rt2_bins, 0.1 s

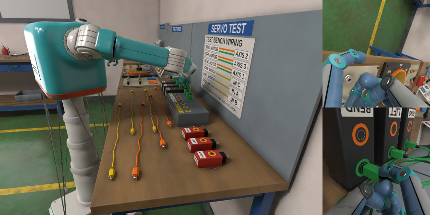R 640 -154 928, 41 66 -63, 82 2 57, 0, tips 0 26 79, 14 0 124, 0 14 124, 15 0 93. L 408 397 1015, 8 68 -73, -64 60 48, 0, tips 0 -26 79, 28 0 123, 0 -28 123, 15 0 92. Base. Camera -210 -987 1256, 58 71 -39, 77 -63 0

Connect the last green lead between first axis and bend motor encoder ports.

0 128 128 128 128 128 128 255 128 128 128 125 128 127 128 126 128 128 128 128 128 128 128 128 128 128 255 128 128 128 128 128 128 128 128 128 128 128 128 128 128 128
